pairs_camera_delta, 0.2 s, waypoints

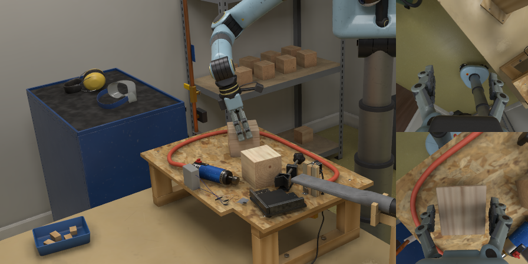R 152 0 1859, 33 86 38, 3 39 -92, 104. L 723 70 1380, 8 92 39, -97 -2 24, 104. Camera 808, -8 -92 -39

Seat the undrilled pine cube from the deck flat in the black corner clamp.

R: position x=-1 y=-16 z=-10 rotation rx=+0.1 ry=+0.7 rz=+0.3 | L: position x=+0 y=+0 z=+0
